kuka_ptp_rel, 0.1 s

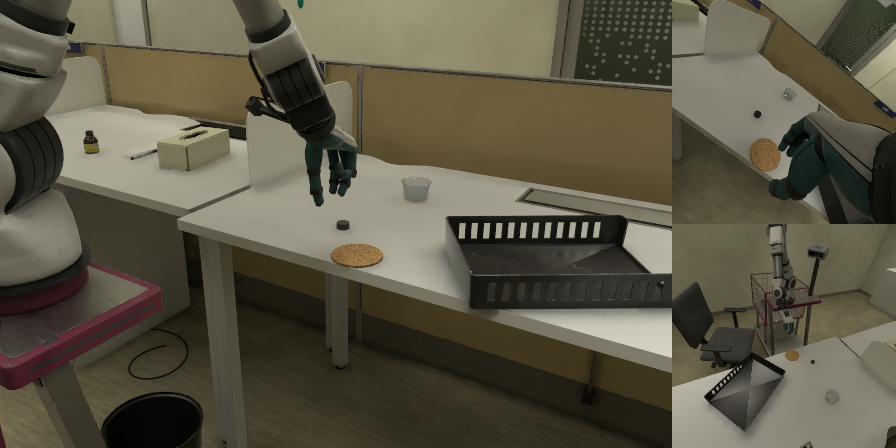R joints 62 22 32 133 104 11 -140, 704 -302 160, 1 0 -100, 100 5 1, 44, tips 15 18 124, 24 77 125, 6 77 125, -10 40 66. Camera -111 -856 504, 77 51 -38, 55 -84 -1

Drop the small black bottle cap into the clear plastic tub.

PTP_REL {A1 -6.86, A2 1.31, A3 -4.51, A4 -1.60, A5 6.43, A6 0.40, A7 -3.84}
GRIP(44.1)
